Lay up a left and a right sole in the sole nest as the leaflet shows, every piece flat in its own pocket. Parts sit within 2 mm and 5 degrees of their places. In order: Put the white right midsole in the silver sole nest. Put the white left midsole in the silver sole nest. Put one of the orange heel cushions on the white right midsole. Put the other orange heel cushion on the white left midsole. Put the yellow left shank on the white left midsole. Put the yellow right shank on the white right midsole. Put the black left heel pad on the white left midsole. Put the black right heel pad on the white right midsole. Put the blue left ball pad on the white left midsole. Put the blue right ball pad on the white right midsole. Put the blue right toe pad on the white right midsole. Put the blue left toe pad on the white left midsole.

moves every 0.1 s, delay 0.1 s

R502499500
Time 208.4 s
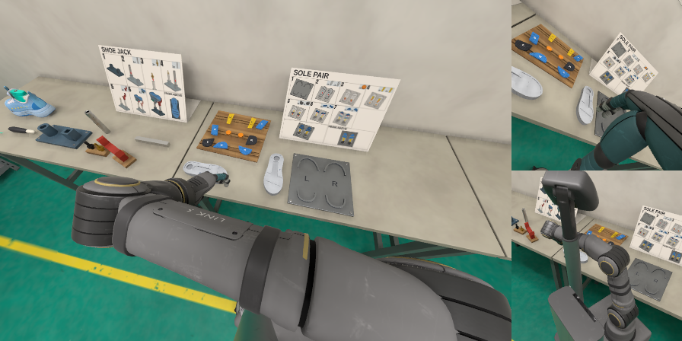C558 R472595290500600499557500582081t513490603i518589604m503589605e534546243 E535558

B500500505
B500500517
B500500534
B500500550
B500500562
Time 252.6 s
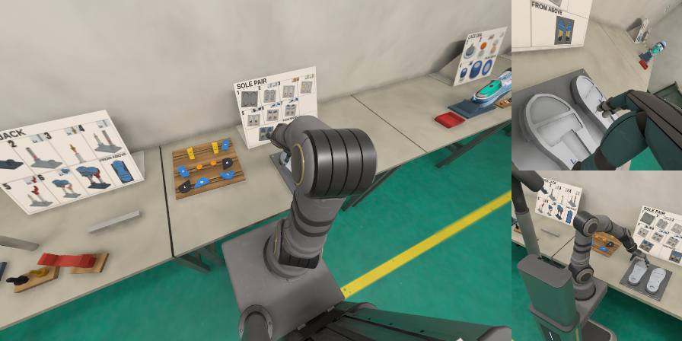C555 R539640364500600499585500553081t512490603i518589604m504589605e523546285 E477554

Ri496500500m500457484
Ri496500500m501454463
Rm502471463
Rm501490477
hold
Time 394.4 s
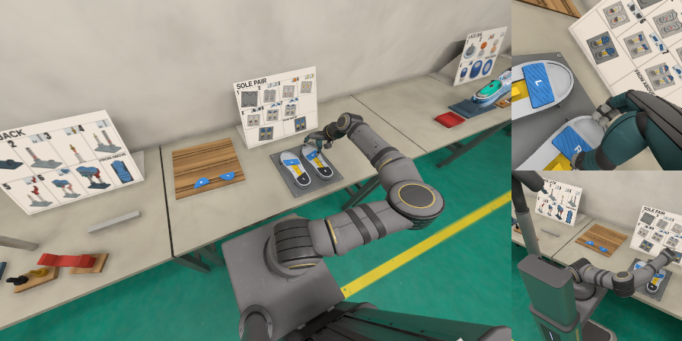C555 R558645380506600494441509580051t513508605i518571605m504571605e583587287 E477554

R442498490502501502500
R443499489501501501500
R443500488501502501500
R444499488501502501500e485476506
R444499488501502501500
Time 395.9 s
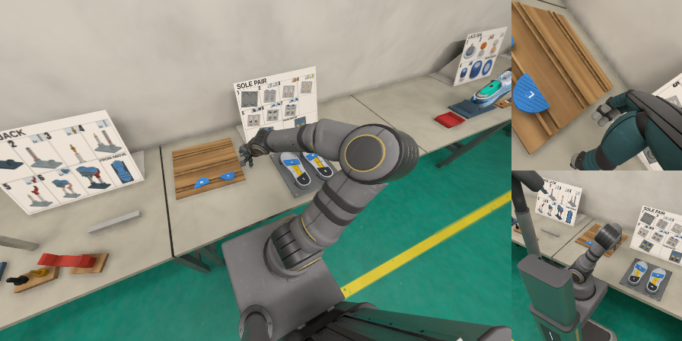C555 R485645362503600498449503586050t513508605i518571605m504571605e542551294 E477554

R448502482501503501500e449489495
R448502482501503501500
R448502482502503501500
R447503481501503501500e478504515
R448506479501502501500
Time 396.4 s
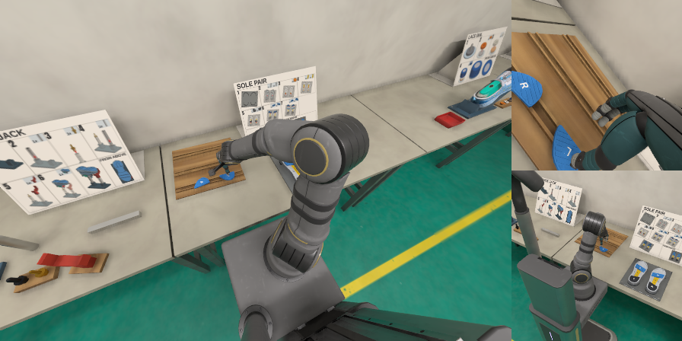C555 R462646354502600500453501588050t513508605i518571605m504571605e524549295 E477554

R448509480
R451512481
R461514484
R473513489
R486508494
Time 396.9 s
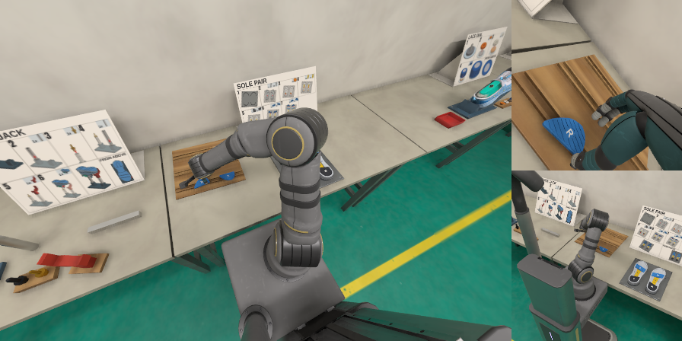C555 R442651346502600500454501589050t513508605i518571605m504571605e516555307 E477554

hold
hold
hold
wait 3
R502499500
Re502500502
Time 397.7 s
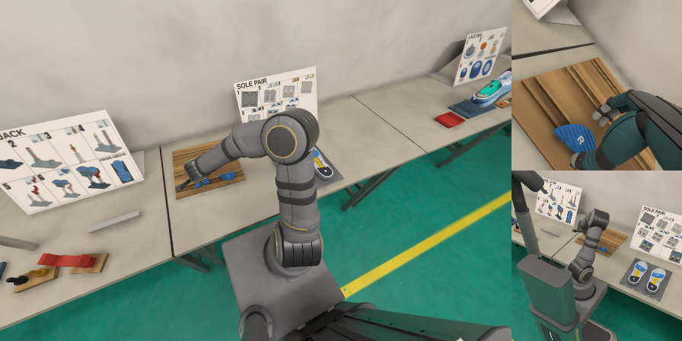C555 R441652346501600500454501589050t513508605i518571605m504571605e515555308 E477554

hold
hold
hold
R501505502500501501500
R501510503
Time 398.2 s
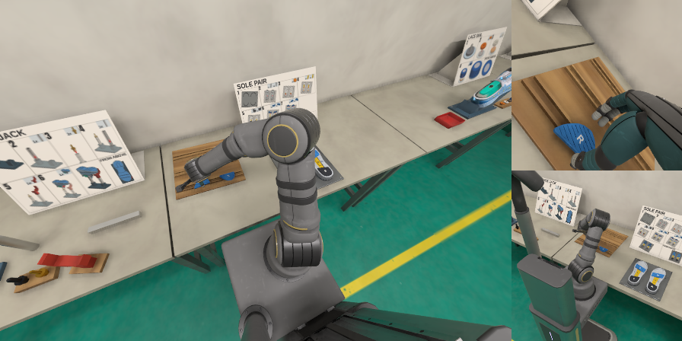C555 R441652346501600500454501589050t513508605i518571605m504571605e515556309 E477554

R500513503500501501500
R500511501
R500508501
R501505500
hold
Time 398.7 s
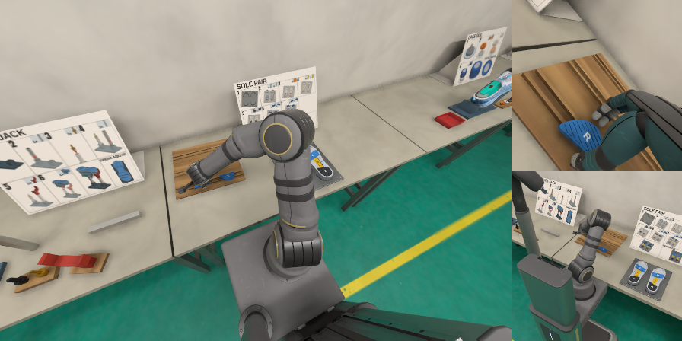C555 R441657346500600500455500589050t513508605i518571605m504571605e514558312 E477554

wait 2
R500500501t500502500i500497500m500497500
Rt500504500i500495500m500495500
Ri500495500m500495500
Rt500504500i500495500m500495500
Rt500504500i500495500m500495500
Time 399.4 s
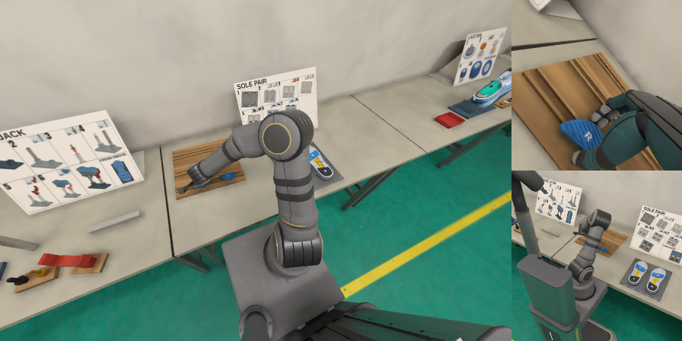C555 R441657346500600500455500589042t513511605i518566605m504566605e514558312 E477554

Rt500504500i500495500m500495500
Rt500504500i500495500m500495500
Rt499500500i500495500m500499500
Rt500502500i500499500
Rt500507499i500498499m500498499
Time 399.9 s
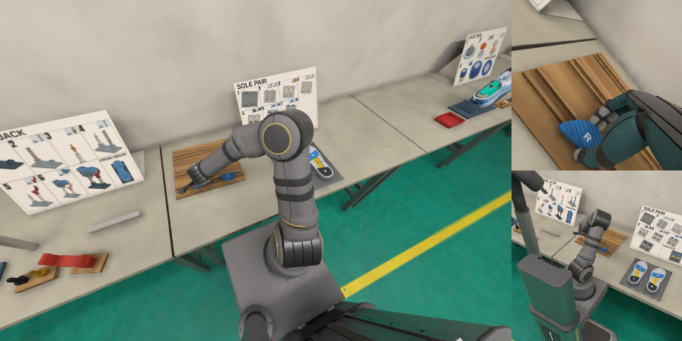C555 R441657346500600500455500589035t513513605i518560606m504561606e514558312 E477554

Rt501511498i500496499m500497499
hold
Ri500494499m500496499
Rm500495499
hold
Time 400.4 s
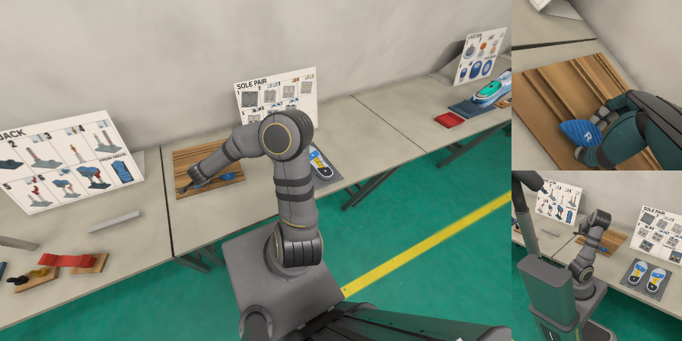C555 R441657346500600500455500589033t513515604i518560605m503561605e514558312 E477554

hold
R501497500
R501493500
R500489500
R500487500
R500489500
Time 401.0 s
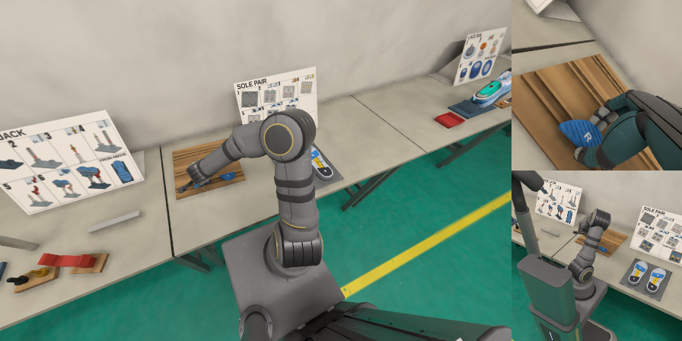C555 R441654346500600500455500589033t513514604i518560605m503561605e514557310 E477554

hold
hold
hold
R507493503
R516486507500499500500
R529482512500498499500
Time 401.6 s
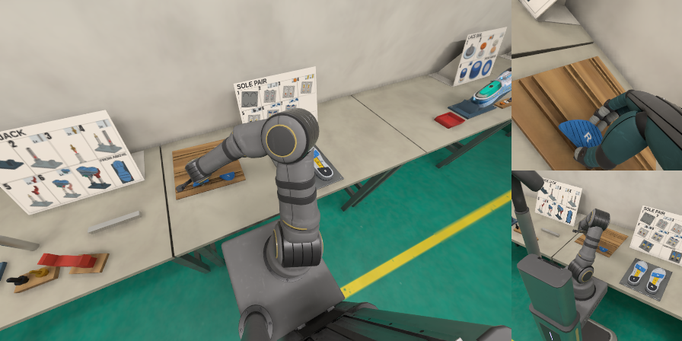C555 R442651346500600500455500589033t513514604i518560605m503561605e516554307 E477554

R537485516
R544489519499498499500e520488474
R548493520499498500500
R549495520499497500500
R548496519
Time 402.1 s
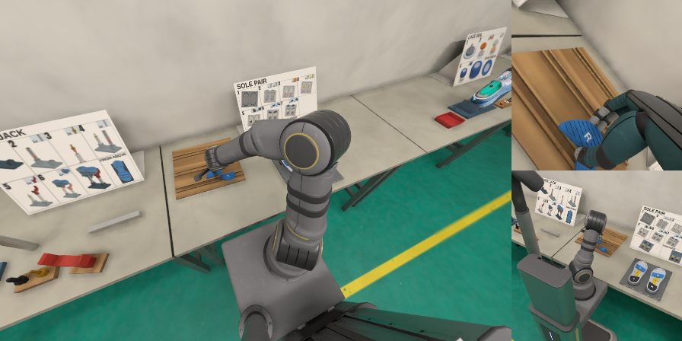C555 R460646354501600499452501588033t513514604i518560605m503561605e524549295 E477554

R546497518500498499500
R545498518500498499500e532503500
R546499518499498499500
R547499519499498500500
R548498519500498500500
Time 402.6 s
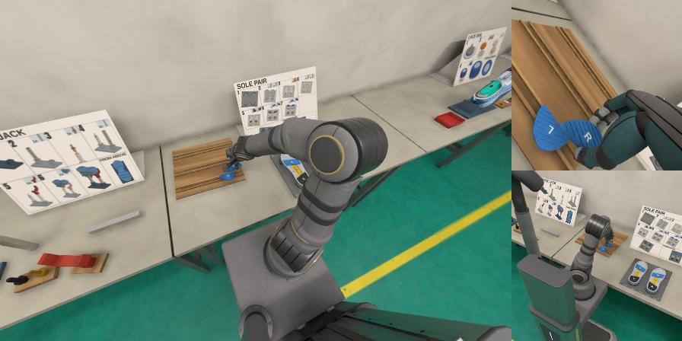C555 R480645361502600499449502586033t513514604i518560605m503561605e539551295 E477554

R548498519500498500500
R548499518500498499500
R548500518499498499500
R547500518499497499500
R547499518499497500500
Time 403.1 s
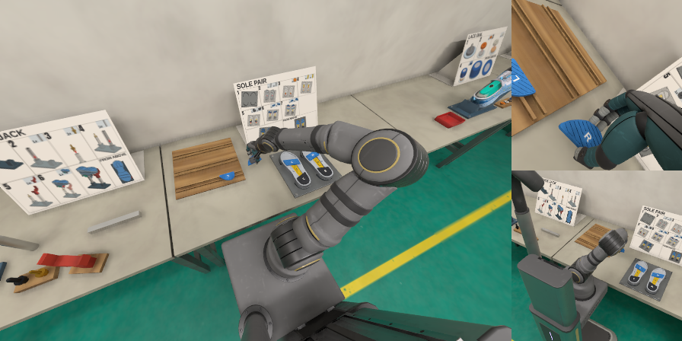C555 R501644369502600498446502584033t513514604i518560605m503561605e560561295 E477554

R548499518499497500500
R549498518499497499500e535533494
R549499517499497499500
R549500517499497499500
R548501516499497499500
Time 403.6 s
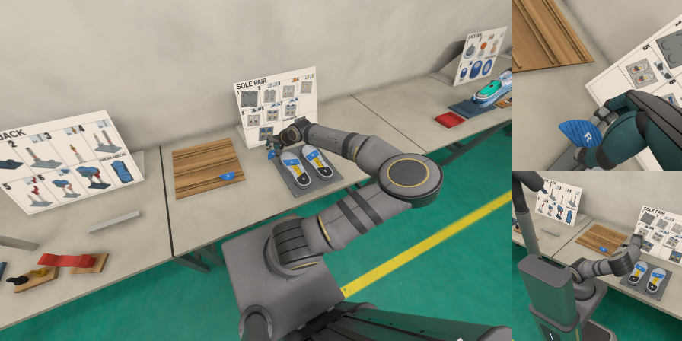C555 R522644377502600497442504581033t513515604i518560605m503561605e575575292 E477554

R548501516499497499500
R548502517
R548502518499498499500e511525503
R548502519
R547502520
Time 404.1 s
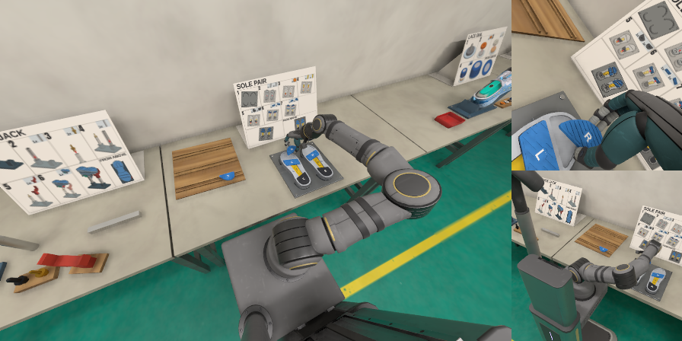C555 R544645384503600496439505579033t513515604i518560605m503561605e581586293 E477554

R546506520
R542511519
R529515513
R515516507
R504512502
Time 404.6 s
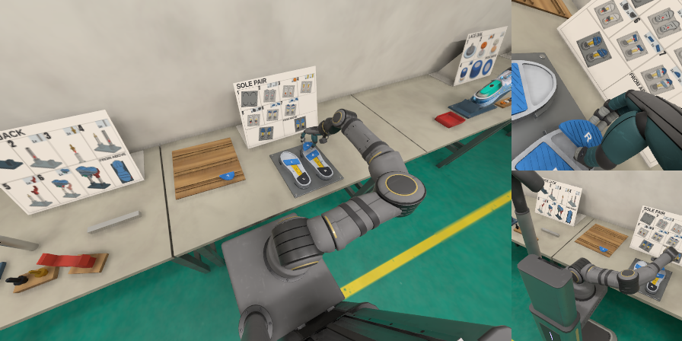C555 R562648391503600495439506579033t513515604i518560605m503561605e582593298 E477554

hold
hold
hold
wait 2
R498500500
hold
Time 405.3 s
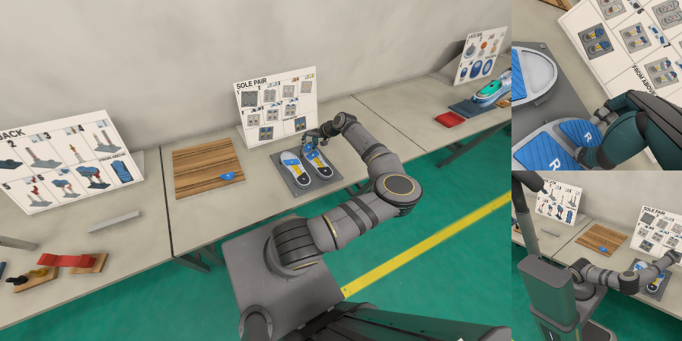C555 R562651391504600496439506579033t513515604i518560605m503561605e582594298 E477554

hold
hold
R499499500500499500500
R499500499t500507499i499496499m501497499
R499501499500498500500t500506499
R499502499t500505500i499497500
